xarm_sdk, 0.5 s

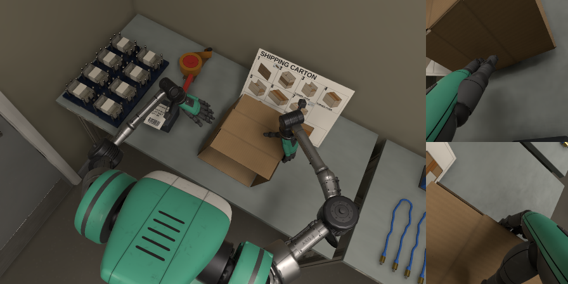R 541 -157 1004, 4 46 -89, -9 -88 -46, 96, tips 15 -12 123, 21 106 124, 4 106 125, -13 107 122, -27 102 103. L 533 225 912, 6 20 -98, -31 93 18, 30, tips 56 -104 75, 27 -143 97, 4 -153 102, -18 -145 98, -39 -123 85. Base. Camera -67 -82 2122, 41 12 -91, 44 -90 8
right.set_servo_cartesian([541.0, -157.4, 1004.1, -152.5, 0.1, -5.6])
right.set_gripper_position(850)
right.move_thumb(15.2, -12.1, 123.1)
right.move_index(20.9, 106.2, 124.0)
right.move_middle(4.0, 106.4, 125.1)
right.move_ring(-12.6, 107.0, 121.5)
right.move_little(-27.4, 102.2, 102.9)
left.set_servo_cartesian([532.7, 225.3, 912.0, 169.8, 6.8, -162.6])
left.set_gripper_position(263)
left.move_thumb(55.9, -103.5, 74.9)
left.move_index(26.8, -143.2, 97.0)
left.move_middle(4.0, -153.3, 102.4)
left.move_ring(-17.9, -144.7, 97.5)
left.move_little(-39.5, -123.2, 85.0)
base.move(0.0, 0.0, 0.0)

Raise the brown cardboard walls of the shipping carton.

right.set_servo_cartesian([541.3, -157.4, 1004.7, -152.6, 0.1, -5.6])
right.set_gripper_position(846)
right.move_thumb(15.2, -11.4, 122.4)
right.move_index(20.9, 106.1, 124.3)
right.move_middle(4.0, 106.2, 125.1)
right.move_ring(-12.6, 106.7, 121.6)
left.set_servo_cartesian([532.7, 224.5, 926.5, 169.7, 6.8, -162.6])
left.set_gripper_position(260)
left.move_thumb(56.0, -103.6, 74.9)
left.move_index(26.9, -143.3, 96.9)
left.move_middle(3.6, -153.4, 102.4)
left.move_ring(-17.2, -144.4, 97.5)
left.move_little(-39.8, -123.2, 85.4)
